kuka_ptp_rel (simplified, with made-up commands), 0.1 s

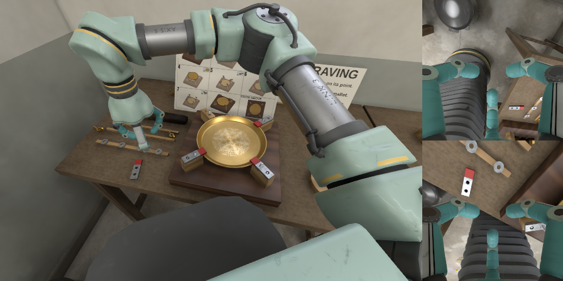R joints 105 5 -92 90 -110 109 -15, 449 56 935, -1 -2 -100, -43 -90 2, 42, tips 0 -29 133, 25 14 133, -25 15 133. L joints 103 72 -85 103 -131 133 -2, 423 440 952, 0 -1 -100, 97 26 0, 42, tips 0 29 133, 25 -15 132, -25 -14 133. Torso joints 255. Base. Head -17 49. Camera 100 -20 1288, 63 -20 -75, -30 -95 0

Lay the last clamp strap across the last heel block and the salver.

R: PTP_REL {A1 -1.84, A2 -1.77, A3 -0.80, A4 -1.25, A5 -0.91, A6 -2.08, A7 -1.14}
R: GRIP(42.3)
L: PTP_REL {A1 0.02, A2 -0.03, A3 0.00, A4 0.04, A5 -0.02, A6 0.04, A7 0.05}
L: GRIP(42.1)
